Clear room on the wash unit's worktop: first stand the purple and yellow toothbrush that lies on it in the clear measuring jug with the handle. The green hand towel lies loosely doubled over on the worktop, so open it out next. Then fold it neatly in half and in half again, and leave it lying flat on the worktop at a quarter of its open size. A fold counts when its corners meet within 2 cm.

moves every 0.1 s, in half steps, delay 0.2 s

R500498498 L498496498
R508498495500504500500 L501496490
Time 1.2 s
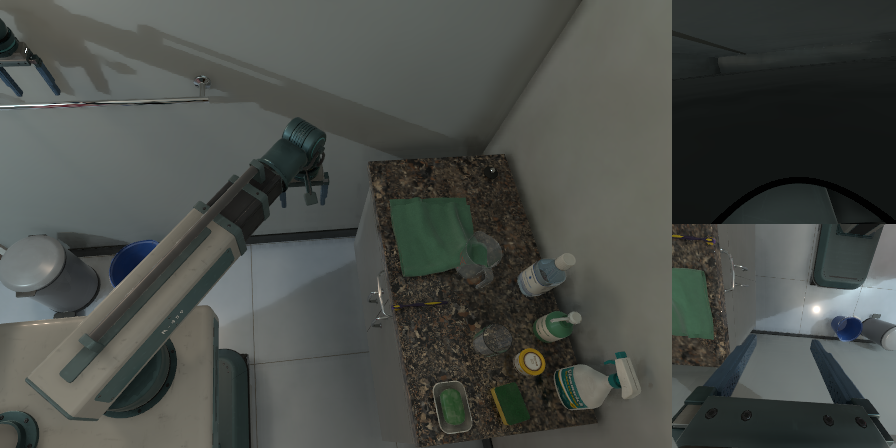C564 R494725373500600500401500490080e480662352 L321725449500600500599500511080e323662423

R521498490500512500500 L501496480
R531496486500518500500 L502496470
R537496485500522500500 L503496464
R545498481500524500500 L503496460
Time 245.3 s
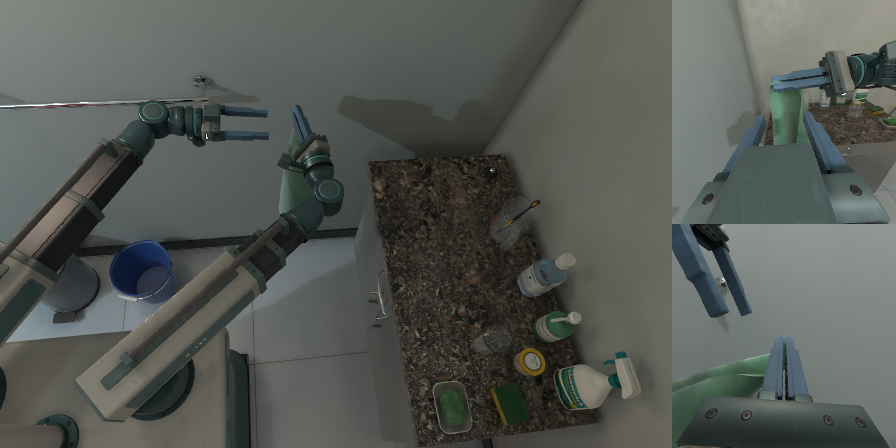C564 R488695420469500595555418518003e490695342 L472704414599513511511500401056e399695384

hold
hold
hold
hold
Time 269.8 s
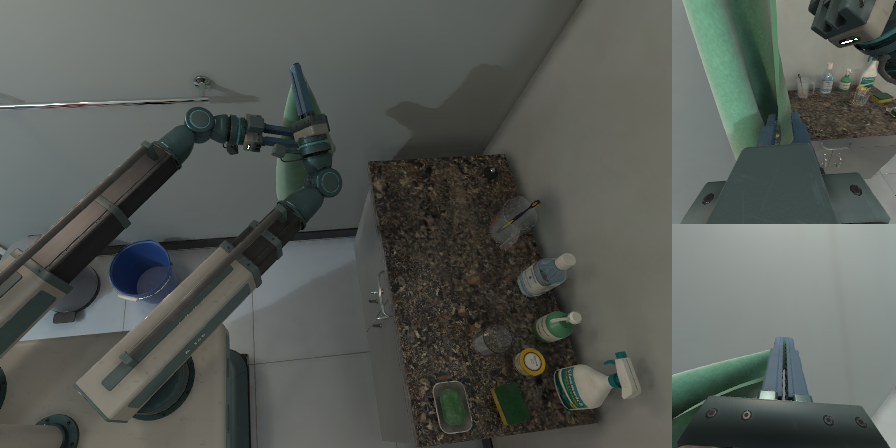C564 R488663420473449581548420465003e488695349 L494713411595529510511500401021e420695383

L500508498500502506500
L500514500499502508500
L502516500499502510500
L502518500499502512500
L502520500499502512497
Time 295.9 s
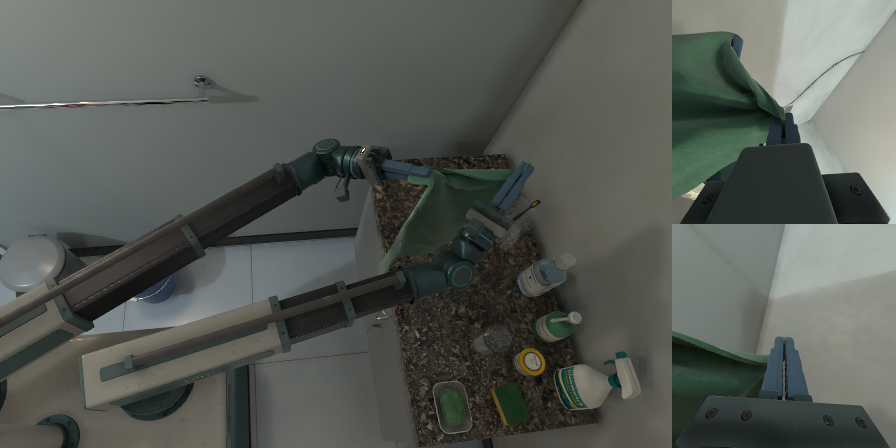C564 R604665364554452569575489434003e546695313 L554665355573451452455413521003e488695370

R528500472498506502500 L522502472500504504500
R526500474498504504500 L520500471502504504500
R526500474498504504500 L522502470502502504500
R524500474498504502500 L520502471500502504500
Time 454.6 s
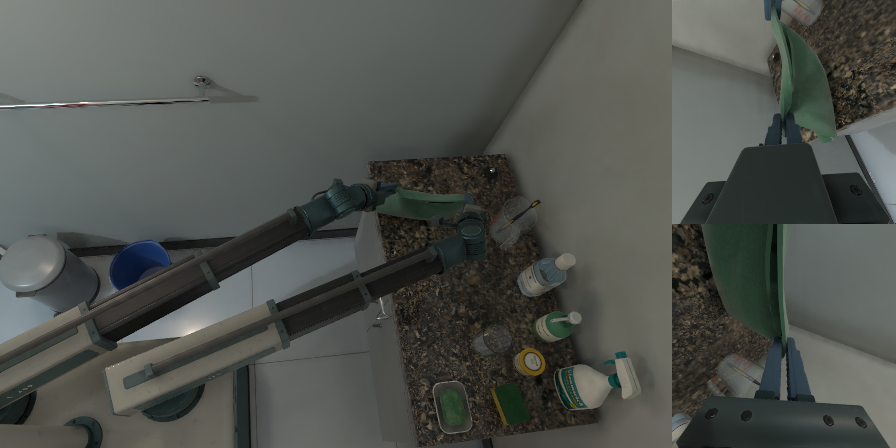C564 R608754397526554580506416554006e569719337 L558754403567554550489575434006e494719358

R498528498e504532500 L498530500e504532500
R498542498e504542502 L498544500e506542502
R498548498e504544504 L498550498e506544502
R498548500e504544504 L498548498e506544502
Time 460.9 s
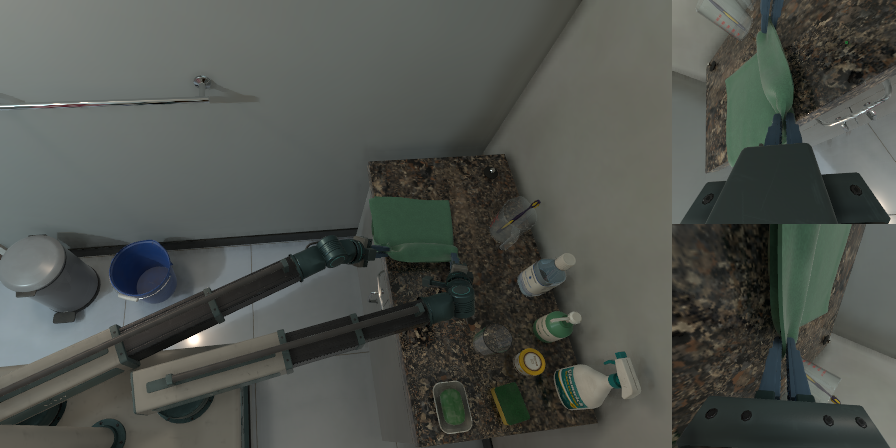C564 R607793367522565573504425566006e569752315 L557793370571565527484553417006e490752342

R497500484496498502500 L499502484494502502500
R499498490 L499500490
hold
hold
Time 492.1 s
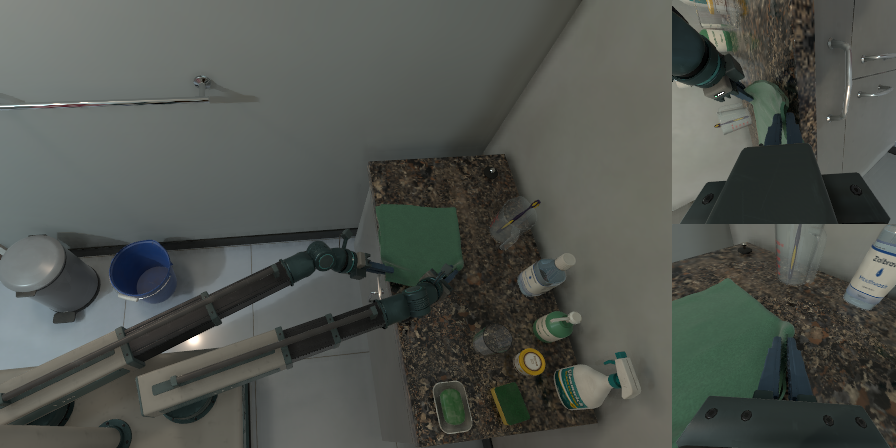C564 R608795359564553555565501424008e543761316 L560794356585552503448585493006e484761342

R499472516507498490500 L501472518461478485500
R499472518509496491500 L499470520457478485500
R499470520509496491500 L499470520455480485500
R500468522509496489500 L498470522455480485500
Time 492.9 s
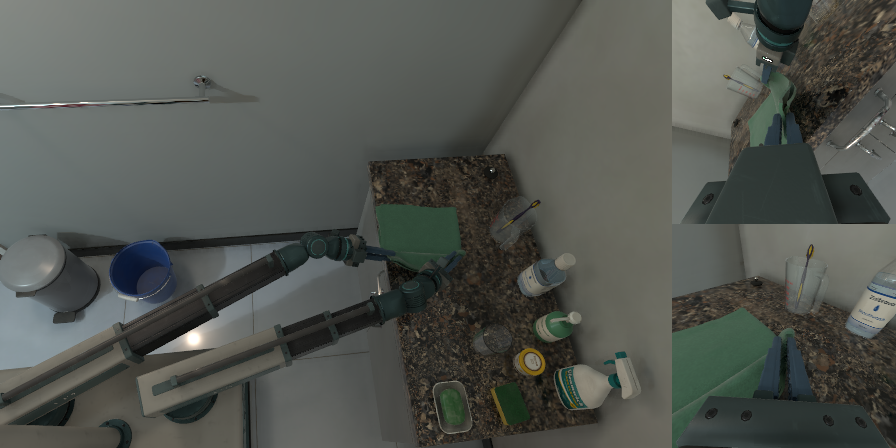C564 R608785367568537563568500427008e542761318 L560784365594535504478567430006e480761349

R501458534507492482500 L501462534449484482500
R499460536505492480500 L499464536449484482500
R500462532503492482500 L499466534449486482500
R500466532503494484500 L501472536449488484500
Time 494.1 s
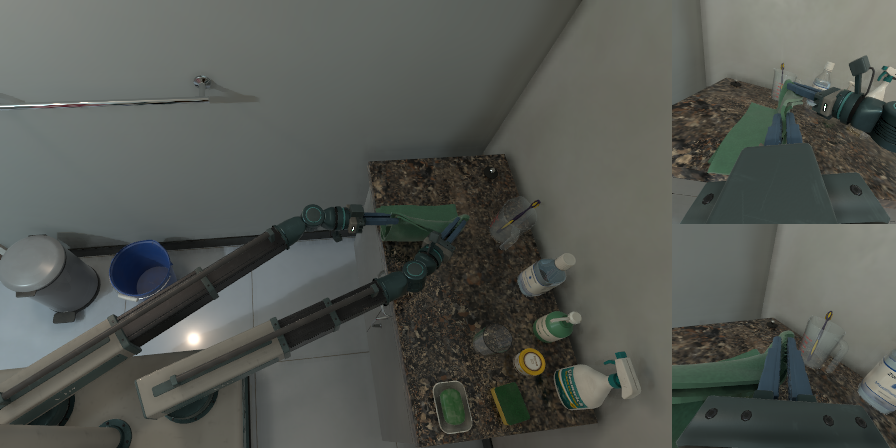C564 R609770388566512574575481436008e545761331 L562770388599512508512461409006e479761367

R498490524497496492500 L500492528460494495500
R498490524495498492500 L498492526462494495500
R498492522495498492500 L498492524464496495500
R499492520496498494500 L496492522468496496500
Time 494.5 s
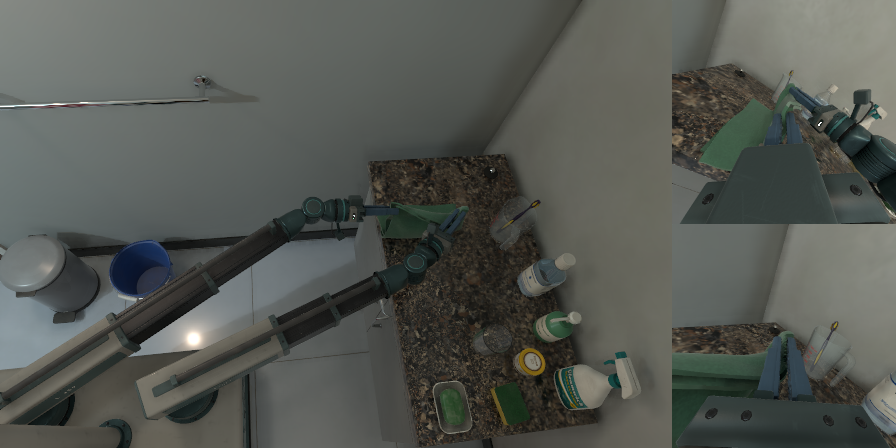C564 R609768394565510576575475439008e546761335 L562769394599511509514434426006e480761373

R499492518496498494500 L497494520470496496500
R499492516496498494500 L497494516474496496500
R499494514496498494500 L497494514478496496500
L497494508486498499500
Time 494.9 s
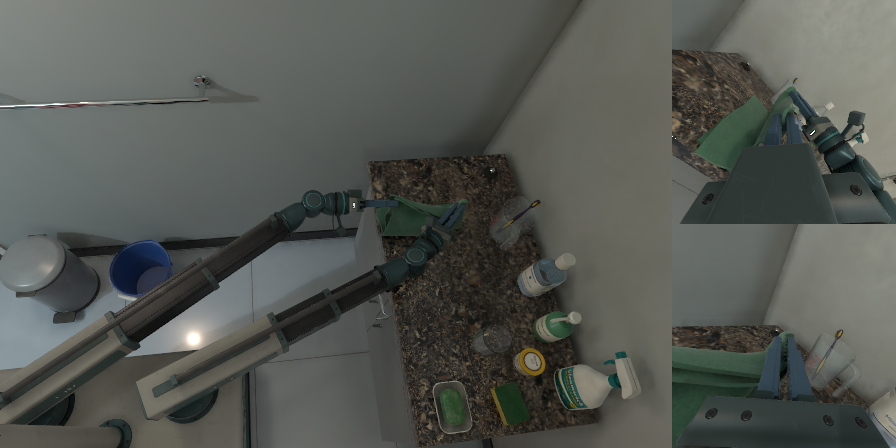C564 R609768399564509576575469441008e546761339 L562768399599510510514417446006e480761377

hold
R498494498
hold
hold
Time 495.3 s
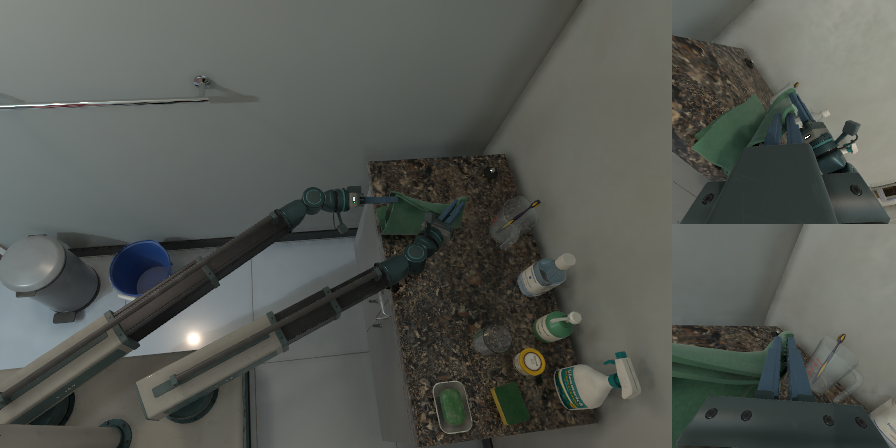C564 R609768401564509577574467442008e547761341 L562768402599510511513411456006e480761379

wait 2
R498490500 L498490498
R498478500e502484500 L498480498e502484500
R498462498e504468500 L496464498e502468500
R498448498e504460500 L496448498e500460500
R498438498e504456500 L498438498e500456502
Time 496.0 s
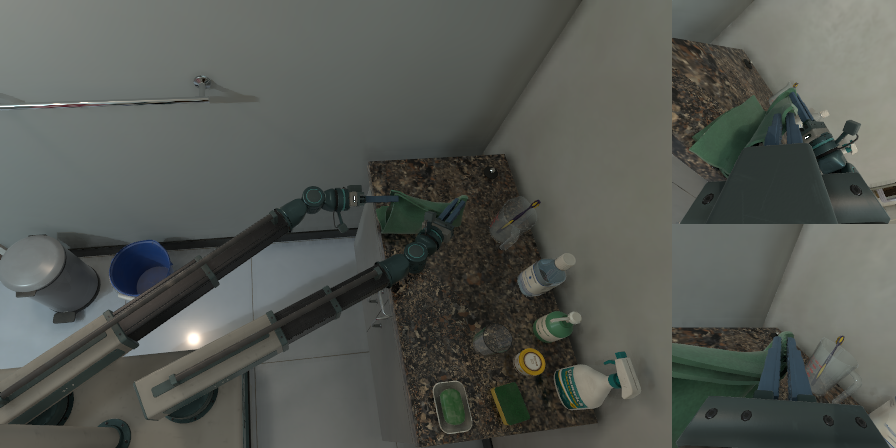C564 R609765401564509577574467442008e547760341 L562766402599510511514411456006e480760379

R500440498e504456500 L498440500e502456502
R500444498e504458500 L498444500e502458500
R498446498e502458500 L496446498e500458500
R498450498e502458500 L496452498e502458500
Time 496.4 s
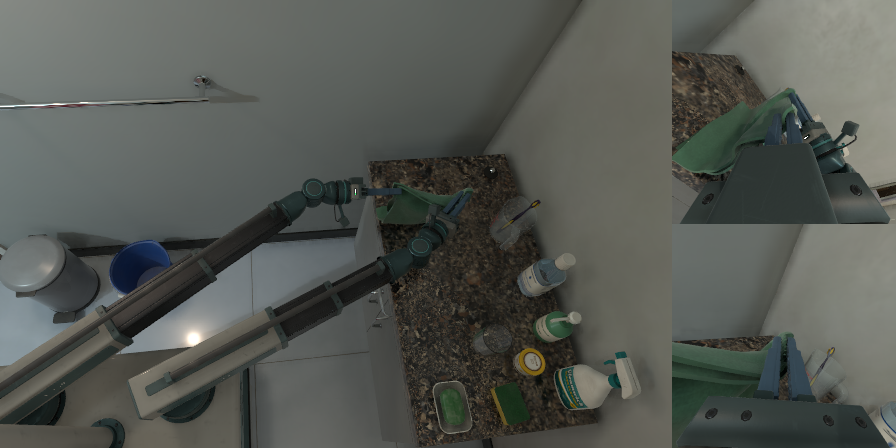C564 R609754401564508577574467442008e547750341 L562755402599508511512411456006e480750379

R498462498e504458502 L498462498e502458500
R498478500 L498476498
hold
hold
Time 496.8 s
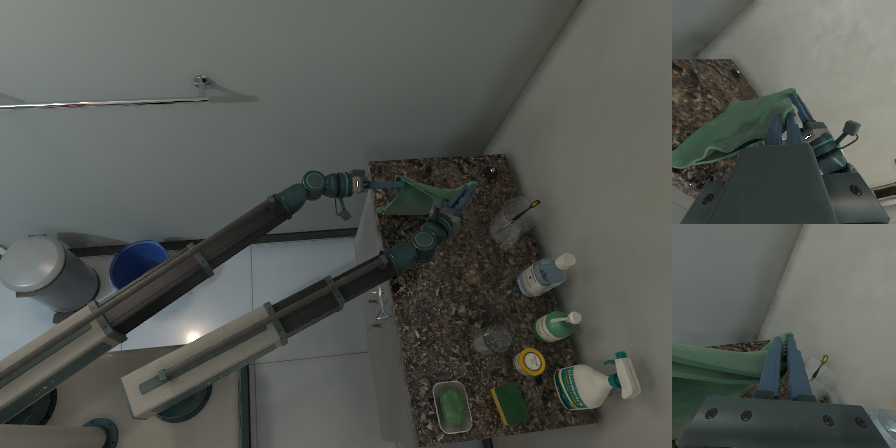C564 R609746401564509577574467442008e547740341 L562746402599510511514411456006e480740379

R498494498
hold
hold
hold
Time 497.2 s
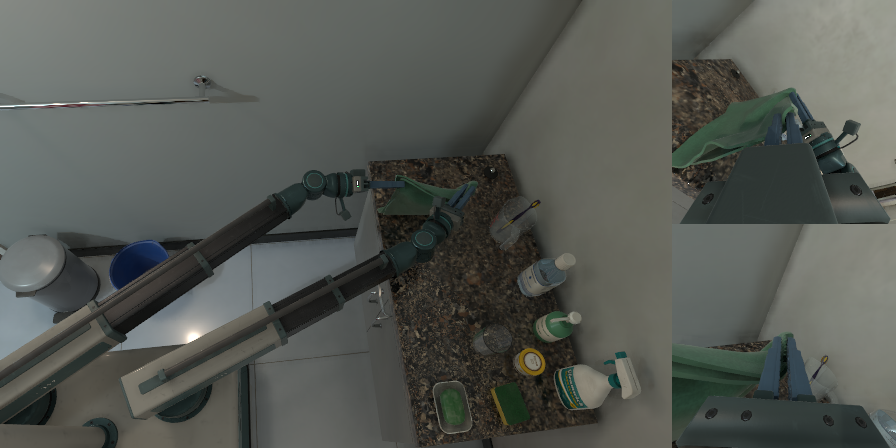C564 R609746401564509577574467442008e547740341 L562747402599510511513411456006e480740379

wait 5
R500494498498500498500 L498494500490498499500
R500494500 L498494502478498496500
R500494500498500498500 L498496502470498496500
R500494500 L496496502468496496500
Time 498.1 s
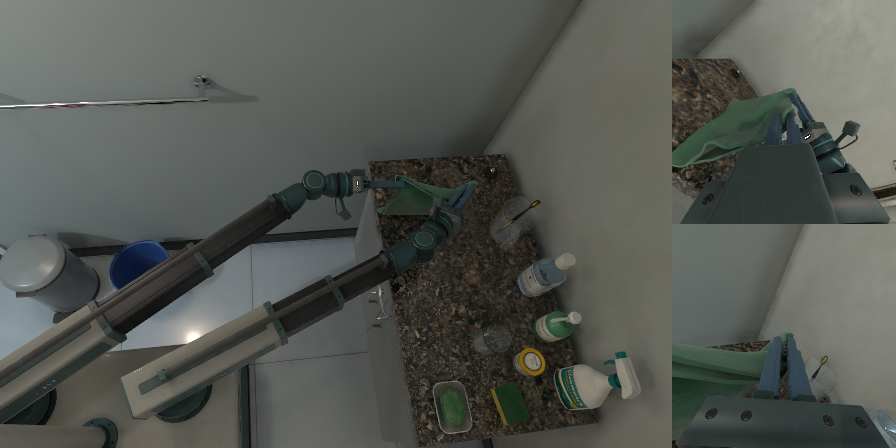C564 R609746401564509576574466442008e547740341 L562747402599510511513410459006e480740379

R500494500498500498500 L496494502466496496500
L498494500464496495500
R500496500498500498500 L498496502464496495500
R500496500498502498500 L498496500468498496500
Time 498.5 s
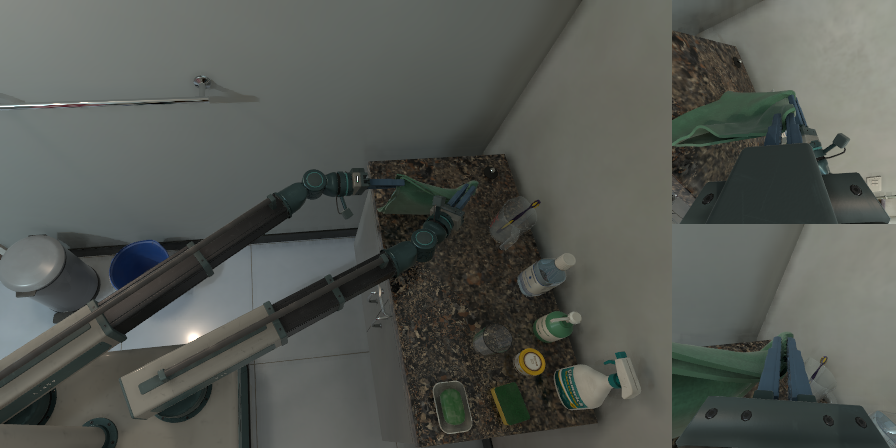C564 R609746401564509576574465442008e547740341 L562746402599510511511402482006e480740380

R498496498498502498500 L498494500476498496500
R498496498 L496494500482498499500
R500496496498500498500 L496496498
R500498496496502498500 L498498498
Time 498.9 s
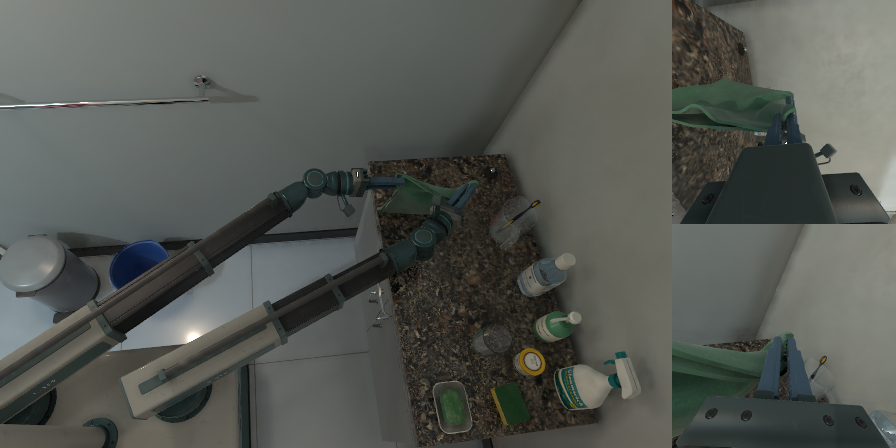C564 R609747402565510576573464442008e546740342 L562746403599510511509401506006e480740380

R498502494496502500500 L498500496500500502500
R498504494496502502500 L496502494500500504500
R501506492494504502500 L497506492500500506500
R501508490494504502500 L499510490500500506500
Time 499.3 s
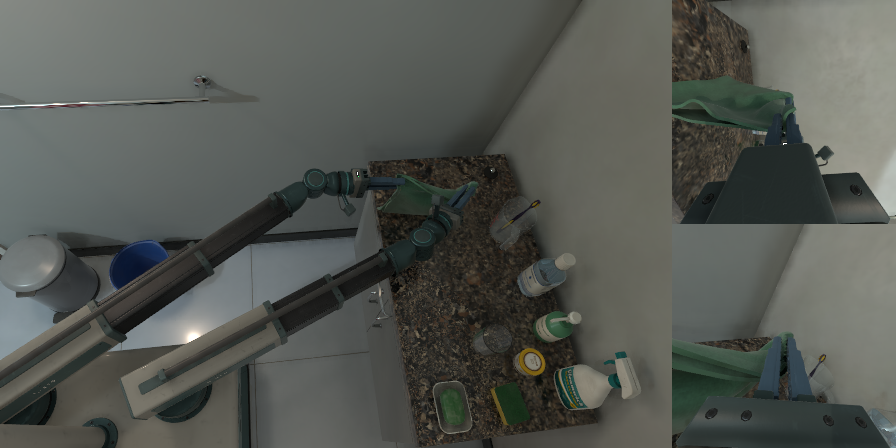C564 R609748401565511575573463442008e546740342 L562747403599511511510401510006e481740380

R499510488492502503500 L499512490497500508500
R499514486492502503500 L499514488497500508500
R499516486492504505500 L499516486499500510500
R501518486492504505500 L497518486499500512500
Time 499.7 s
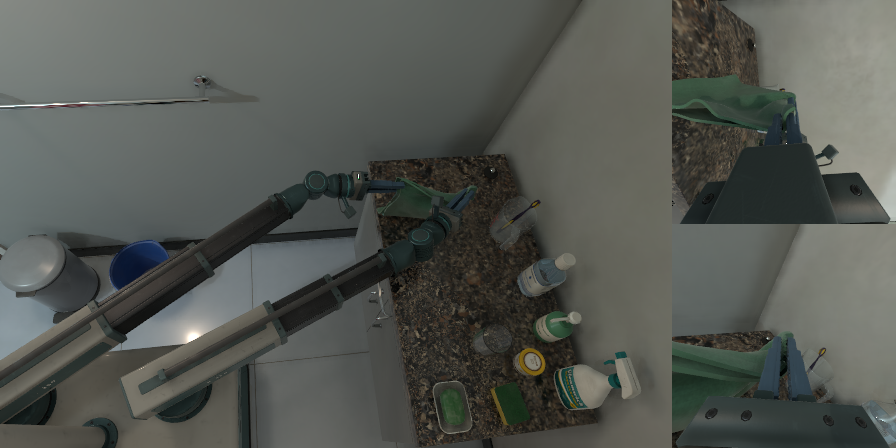C564 R610751399567516573572462442008e546740341 L562750401598515510514402511006e481740379

R501518486492504505500 L497520486499500512500
R499518486491504507500 L499520484499500512500
R499520484489504507500 L499522482499500512500
R501520482489504507500 L499522482499500512500
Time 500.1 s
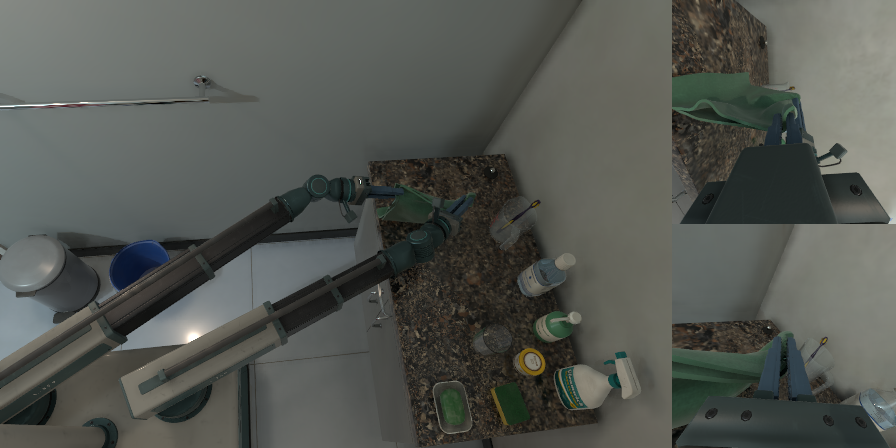C564 R610755397568524570572462443008e545740341 L563755398597523510522403511006e482740376

R501520482491502507500 L501522484499500512500
R499518482491502507500 L501520484497500512500
R499516484491504507500 L499518484497500512500
R499516486491504507500 L499516484499500510500
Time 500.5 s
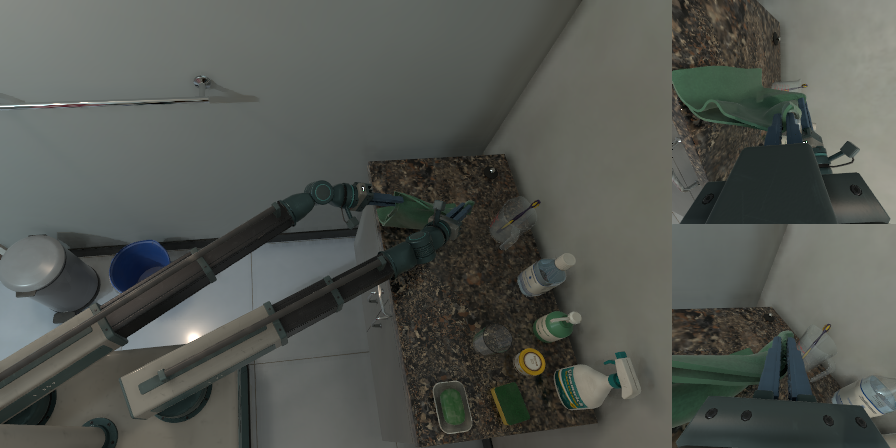C564 R610761393568533566573462443008e546740340 L563760395594532510531406512006e484740374

R499514486494502506500 L499514484499500510500
R501510488494502506500 L499514486499500508500
R499504492 L499506492500500506500
hold
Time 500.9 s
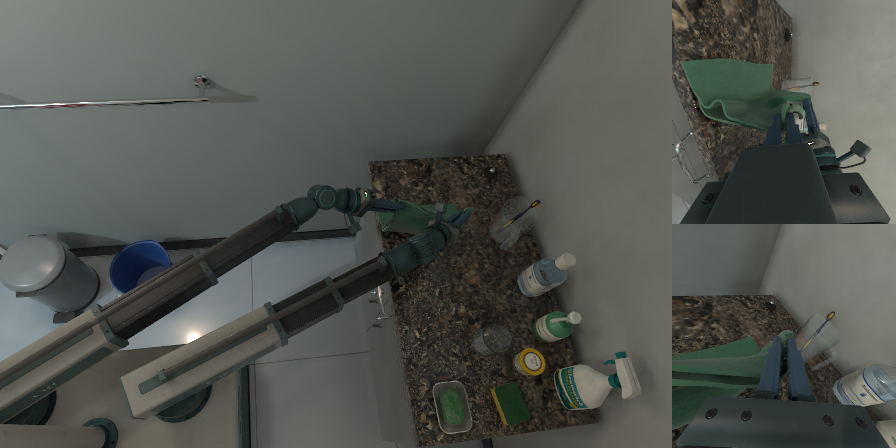C564 R610765390567540562574463444008e546740339 L563765392592539509538408513006e485740371

hold
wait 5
R498496504498502500500 L498496502
R497498508498504500500 L495500508500498502500
R497502512496506502500 L495502512500498504500
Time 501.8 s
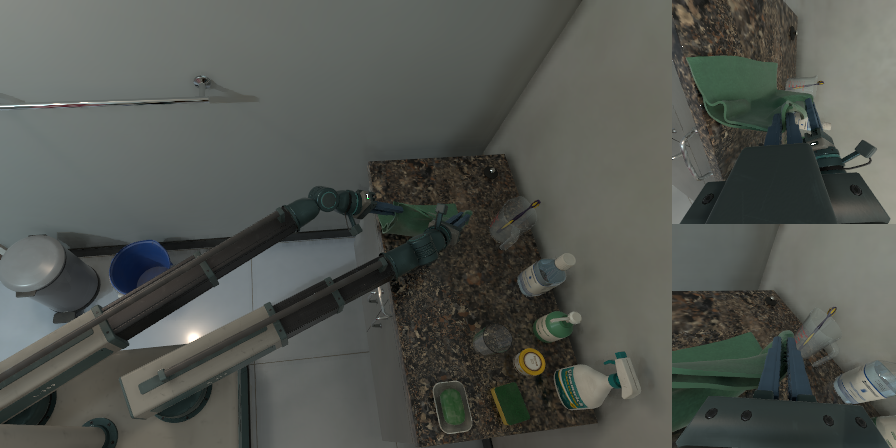C564 R611766390567542561574463444008e546740339 L563766391591541509540409513006e486740370

R497502514494506502500 L495502514500498504500
R497502514494506502500 L495504516500498504500
R495502514494508502500 L495504516500500506500
R495504516494508502500 L497504516500500506500
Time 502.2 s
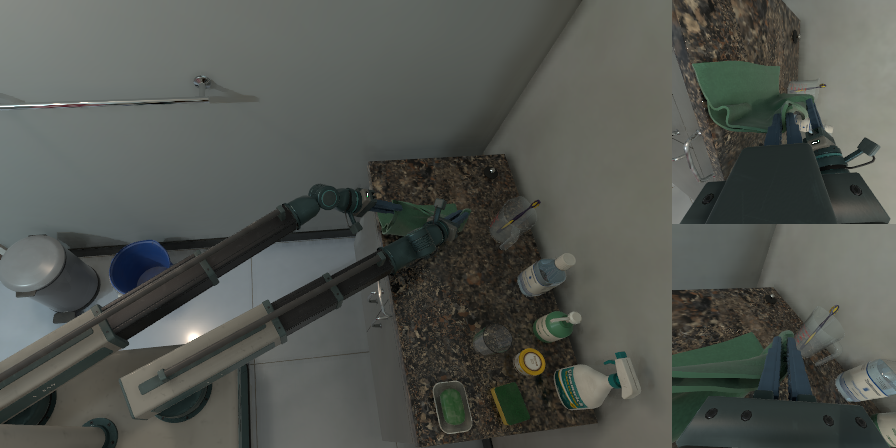C564 R610768392569544558572463442008e545740343 L563767394590543510542410514006e486740372

R495504518496508502500 L497506516500498504500
R497504516496508502500 L495506516500498504500
R495504516494508502500 L493504516500498504500
R495502514494508502500 L495502516500498504500
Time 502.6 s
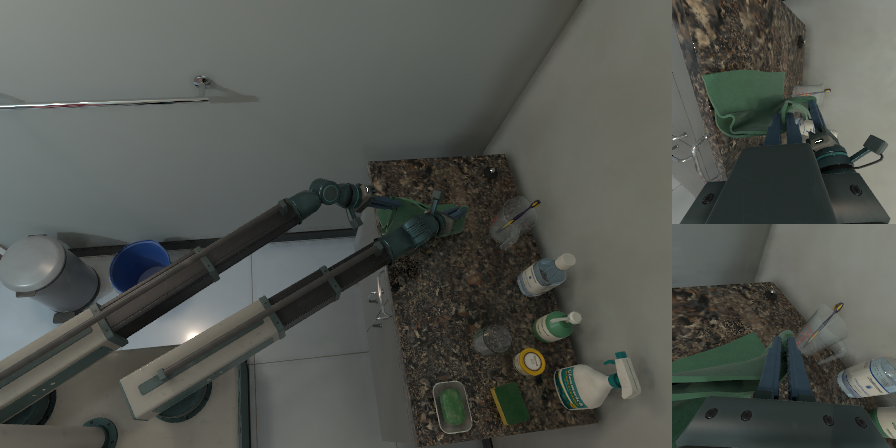C564 R610770396571547552569462439008e544740350 L563770398588547511545412515006e487740375

R497500512496508502500 L495502514500498504500
R497500512498506502500 L495502512500500504500
R495498508498506502500 L497502510500500504500
R496496504498504500500
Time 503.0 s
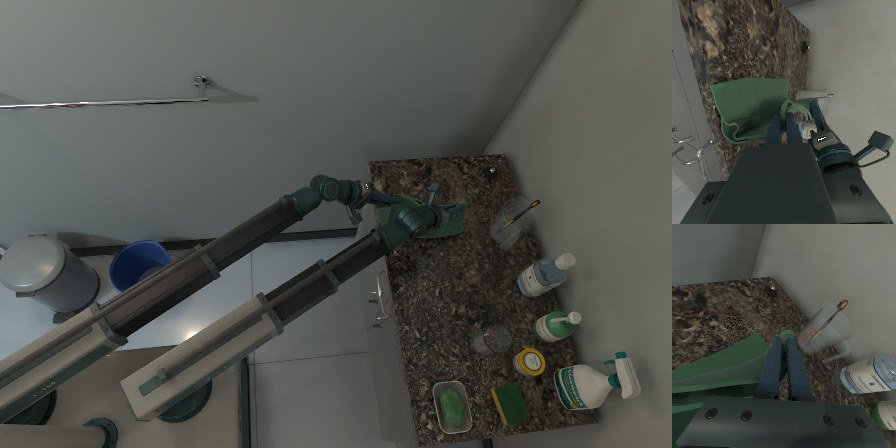C564 R609772400573550546566460437008e542740356 L562771401586549512547413515006e487740378

R498494500
hold
hold
hold
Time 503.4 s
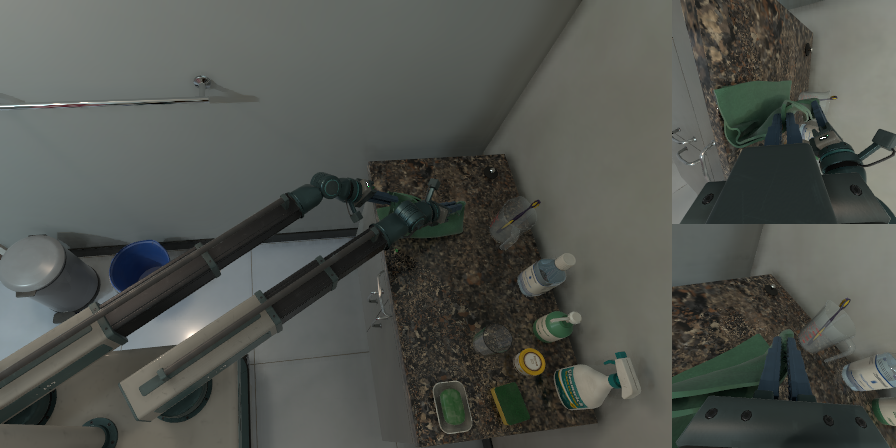C564 R609772401574551543565460435008e542740359 L562772403585551512549414516006e488740380

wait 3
R498498498 L498498498
R498510498e502516500 L498510498e502516500
R498526498e504532500 L498528500e502532500
R500540498e504542502 L498542500e504542502
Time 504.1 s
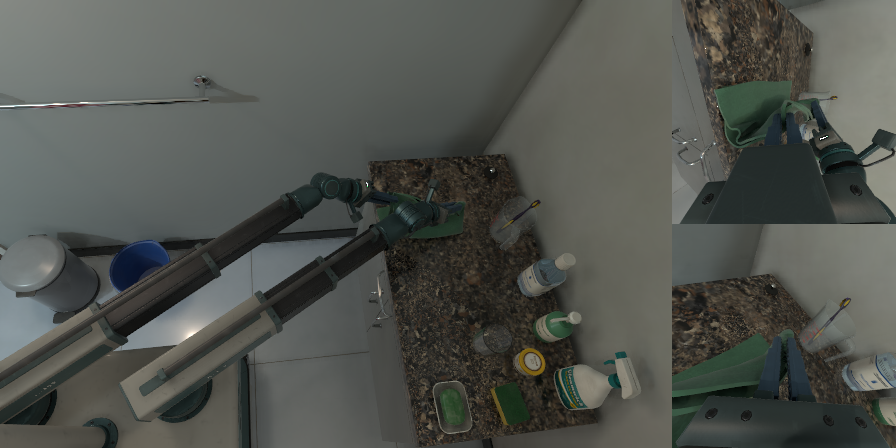C564 R609773401574551543565460436008e542740359 L562773403585551512549414516006e488740380

R500550498e506544502 L498550498e506544500
R498552498e506544502 L498552498e506544500
R498546498e504544502 L498548498e504544500
R498542498e502542500 L498544498e502542500
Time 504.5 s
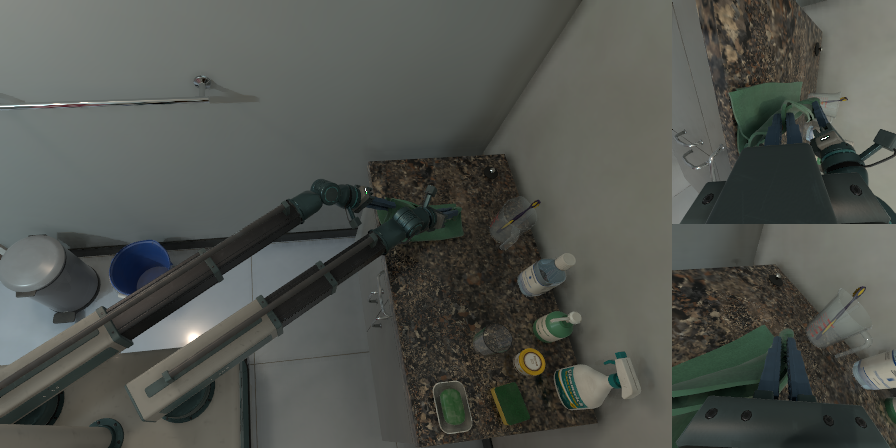C564 R609783401573553543566460436008e542749359 L562783403585552512550415516006e488749380

R498534498e500542500 L498534498e498542500
R498520498e498534498 L498522498e498534500
hold
hold
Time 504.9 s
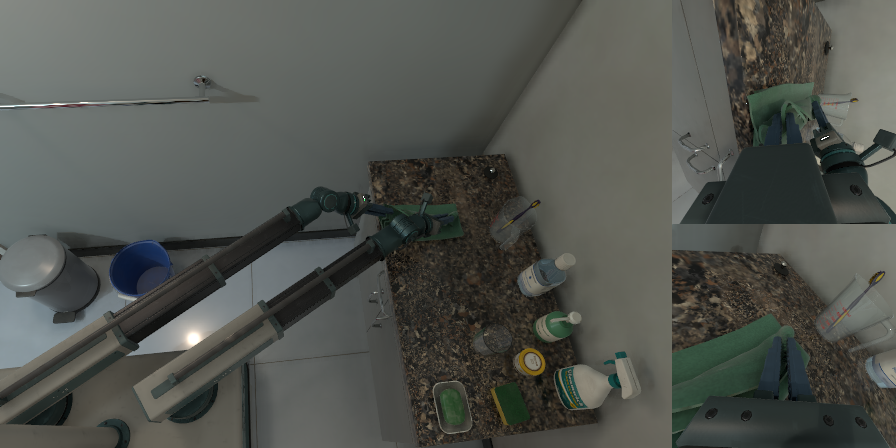C564 R609792401574552543565460436008e542759359 L562792403585551512549414516006e488759380

hold
hold
R500478494503498492500 L498480494501500492500
R501462488507496484500 L501462488501502484500
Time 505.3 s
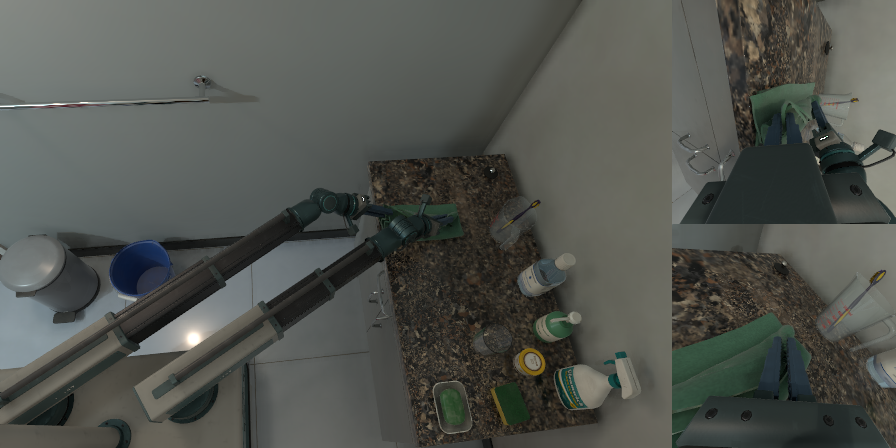C564 R609793401574551544565460436008e542760359 L562793403585551512549414516006e488760380

R501456482509494483500 L501456486503502480500
R501456482507494482500 L501458486503502482500
R501456482507496482500 L501460484503502482500
R501458484507496484500 L501460484501502484500
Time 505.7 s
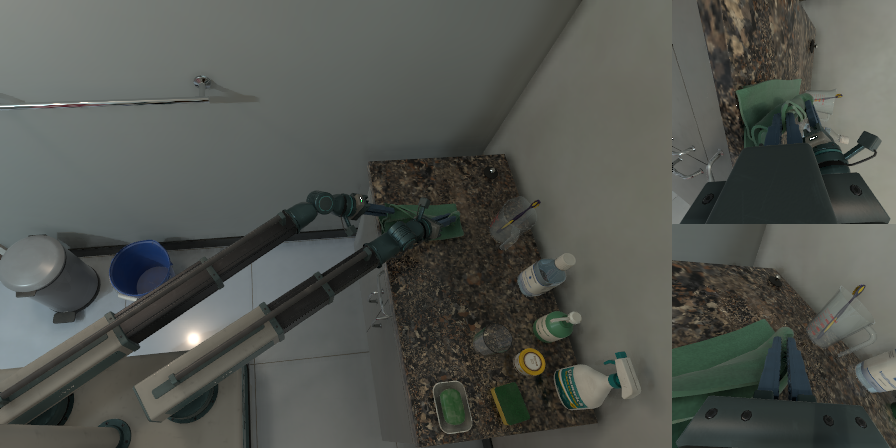C564 R609787399577541549563457436008e540760354 L562786401591540512539409514006e485760378

R501464484507496486500 L501464482501502486500
R501468482505498488500 L499470482501502488500
R501474480505498490500 L499476482501502490500
R501480480503498492500 L499480482
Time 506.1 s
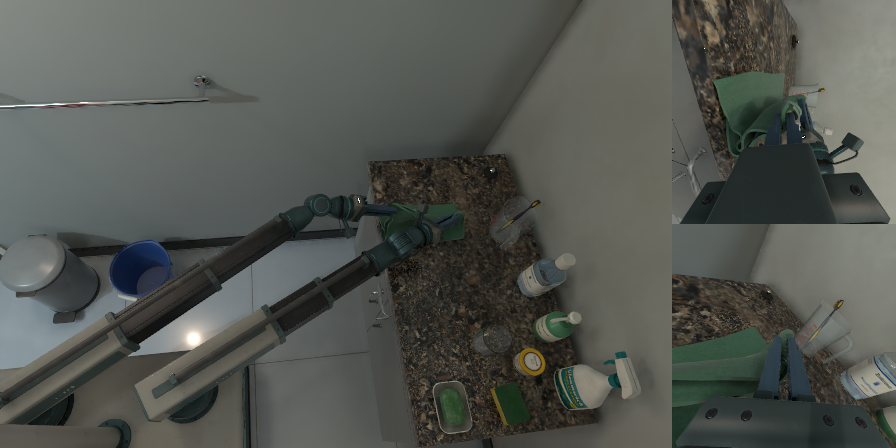C564 R610780395579530553561454436008e539760349 L563780397595530511528405512006e483760376

R501486480 L501486480502500496500
R502492478 L502492478
R502496472 L502496474
R502496470 L500496472
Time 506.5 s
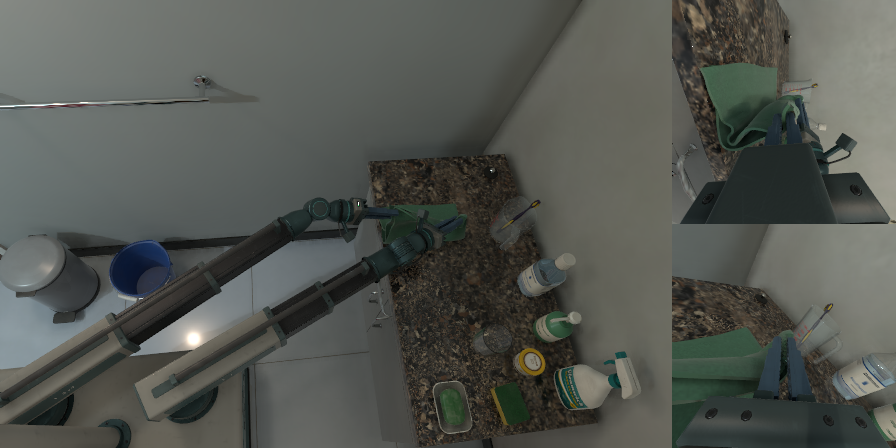C564 R610777391580526554560452436008e539760344 L563777394596526510525404511006e482760372

R502496470500500500500 L500496470
R502496470 L500498470500500500500
R504496470 L502498470
R504498470 L502498470500500500500
